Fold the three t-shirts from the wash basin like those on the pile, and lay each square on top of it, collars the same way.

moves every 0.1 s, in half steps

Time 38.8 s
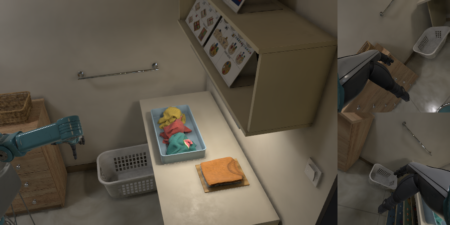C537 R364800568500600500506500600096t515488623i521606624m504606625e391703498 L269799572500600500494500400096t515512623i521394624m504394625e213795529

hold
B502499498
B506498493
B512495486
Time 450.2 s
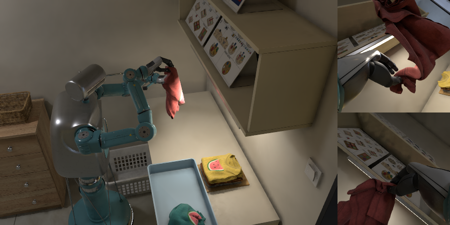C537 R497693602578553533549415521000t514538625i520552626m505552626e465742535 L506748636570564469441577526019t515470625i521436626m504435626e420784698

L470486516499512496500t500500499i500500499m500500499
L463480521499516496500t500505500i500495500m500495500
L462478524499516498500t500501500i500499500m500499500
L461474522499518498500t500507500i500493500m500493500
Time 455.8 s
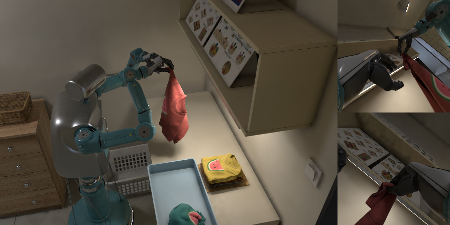C537 R497693602578553533549415521000t515538625i520552626m505552626e465742535 L481712637559550436467587537044t515483624i521424625m504423626e417768707

hold
hold
hold
hold
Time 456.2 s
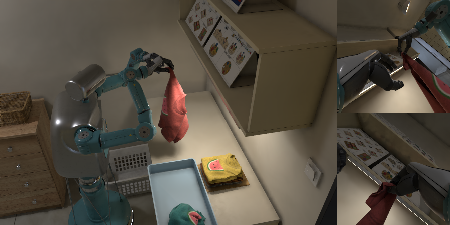C537 R497693602578553533549415521000t515538625i520552626m505552626e465742535 L481712637559550436467587537044t515483624i521424625m504423626e417768707

hold
hold
hold
hold
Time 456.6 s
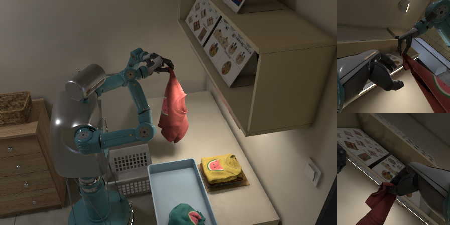C537 R497693602578553533549415521000t515538625i520552626m505552626e465742535 L481712637559550436467587537044t515483624i521424625m504423626e417768707

hold
hold
hold
hold
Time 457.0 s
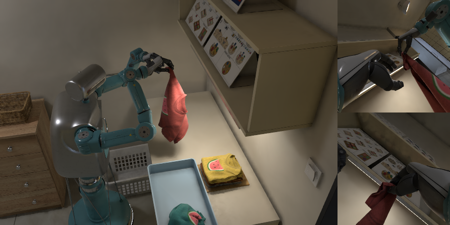C537 R497693602578553533549415521000t515538625i520552626m505552626e465742535 L481712637559550436467587537044t515483624i521424625m504423626e417768707

hold
hold
hold
hold
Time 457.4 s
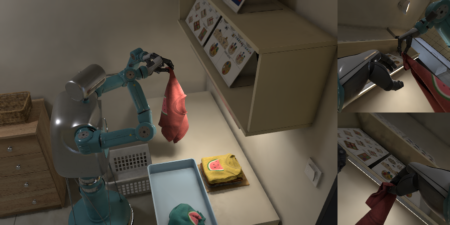C537 R497693602578553533549415521000t515538625i520552626m505552626e465742535 L481712637559550436467587537044t515483624i521424625m504423626e417768707

hold
hold
hold
R500500500500498500500
R497500497500488500500 L497502503503504490500
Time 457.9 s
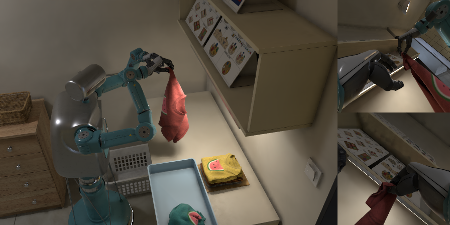C537 R496693602578553534549415521000t515538625i520552626m505552626e466742535 L481712637559549436467587537044t515483624i521424625m504423626e417768707

R496500495500476500500 L493502509507508480500i500501500m500501500
R495500493501470502500 L492504512509510475500
R495500493499470503500 L492504512509510475500
R496500495498470501500 L492504512509510475500
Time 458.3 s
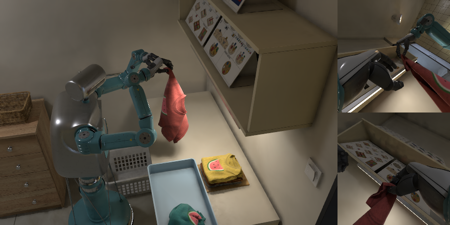C537 R495693602569554549544416531000t515538625i520552626m505552626e466746530 L479712639563543435486589544043t515483624i521425625m504424626e417772707

R496500495500470500500 L494504511511510474500t500499500
R498500494500470500500 L494506511511510474500
R498500494500470500500 L494506511509510475500m500501500
R497500497498470501500 L494506511509510475500
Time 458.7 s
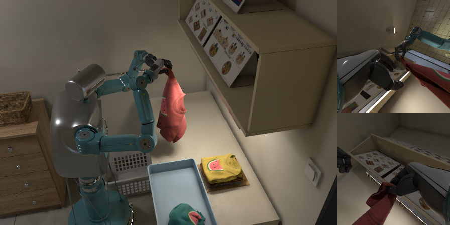C537 R494693601558554561537416539000t515538625i520552626m505552626e466750526 L478713641566536434503587550043t515482624i521425625m504424626e418777704

R497500497499470503500 L494506511511510474500t500499500
R499500496499470503500 L494504511512510476500i500501500
R499502496500470500500 L493504509510510477500
R497502497500470500500 L493504509509510475500
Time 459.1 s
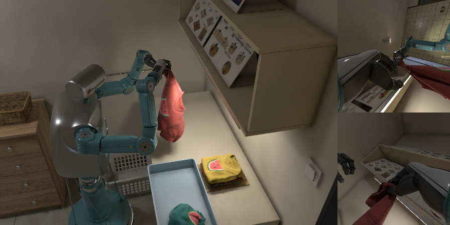C537 R493694601543555571528417547000t515538625i520552626m505551625e466753525 L477714643567529431522580555041t515482624i521425625m504425626e420780701

R497500497500470500500 L494504511509510475500
R497500497501470502500 L496506510511510474500
R497500497499470503500 L495506509511510474500
R497500497498470501500 L495506504510510477500
